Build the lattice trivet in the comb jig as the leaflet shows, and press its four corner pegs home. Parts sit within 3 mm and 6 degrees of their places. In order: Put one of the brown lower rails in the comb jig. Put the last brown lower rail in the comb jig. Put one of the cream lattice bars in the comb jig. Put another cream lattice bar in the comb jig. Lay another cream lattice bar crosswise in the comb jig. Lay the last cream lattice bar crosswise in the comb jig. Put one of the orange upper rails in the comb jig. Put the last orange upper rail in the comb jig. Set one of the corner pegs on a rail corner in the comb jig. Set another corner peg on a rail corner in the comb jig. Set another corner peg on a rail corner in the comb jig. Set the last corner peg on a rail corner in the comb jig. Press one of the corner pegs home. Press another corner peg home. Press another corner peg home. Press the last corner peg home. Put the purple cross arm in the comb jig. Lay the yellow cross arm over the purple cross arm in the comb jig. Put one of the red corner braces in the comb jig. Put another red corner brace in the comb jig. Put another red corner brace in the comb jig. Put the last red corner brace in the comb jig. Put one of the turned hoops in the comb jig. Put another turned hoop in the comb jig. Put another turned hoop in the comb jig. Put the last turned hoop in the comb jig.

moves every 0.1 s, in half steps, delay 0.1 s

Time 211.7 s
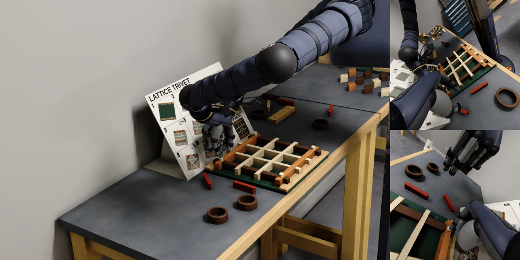C523 R511702670499600499430498429000t521544580i518544623m506543574r490541566l477539560e576642751 L513681635500600500437500423024t515472624i524434626m506434626r490460566l479461559e544597570

hold
R506520508i498509503
R505514505
R503504505i498509503
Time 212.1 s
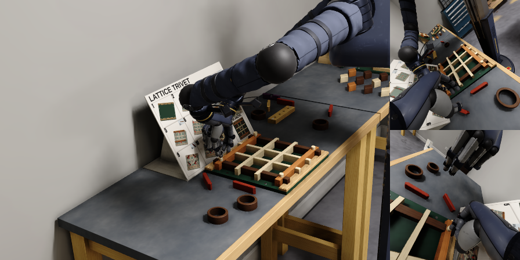C523 R512702670499600499430498429000t521544580i518545624m506543574r490541566l477539560e576642751 L513681635500600500437500423024t515472624i524434626m506434626r490460566l479461559e544597570

R503490505i498509503
R501476504i498509502
R501468502i500499500
R508470508i501495499
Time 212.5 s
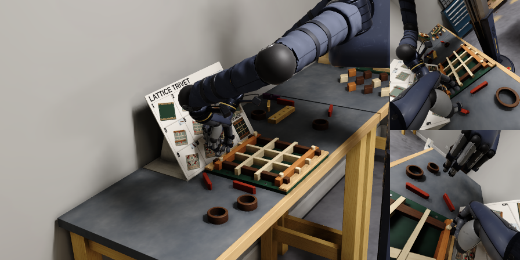C523 R512699671500600500430500429000t521544580i516554626m506543574r490541566l477539560e576641753 L512681635500600500437500423024t515472624i524434626m506434626r490460566l479461559e544597570

R516474519500502500500i501493498
R522482533
R531490546500502500500
R541494557500504500500
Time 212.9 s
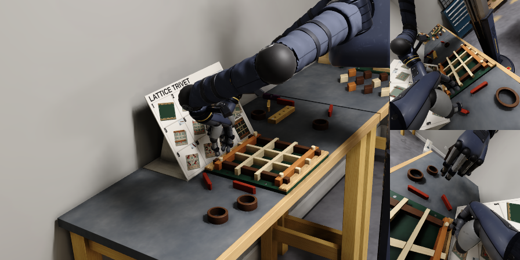C523 R515693675500600500429500430000t521544580i517546624m506543574r490541566l477539560e577640759 L512681635500600500437500423024t515472624i524434626m506434626r490460566l479461559e544597570

R549498565
R550500567500502500500e543496570
R551502566501504498500
R551502566501504498500
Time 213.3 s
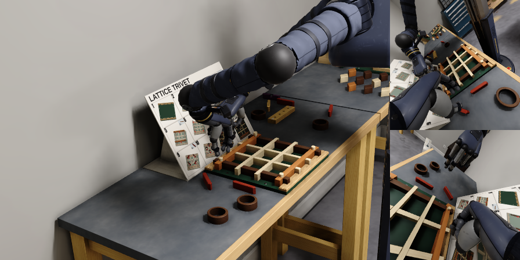C523 R525692689499600500427499431000t521544580i518546624m506543574r490541566l477539560e586641773 L512681635500600500437500423024t515472624i524434626m506434626r490460566l479461559e544597570

R548500567501504498500
R548500567500504500500
R548500567
R545502562501502498500
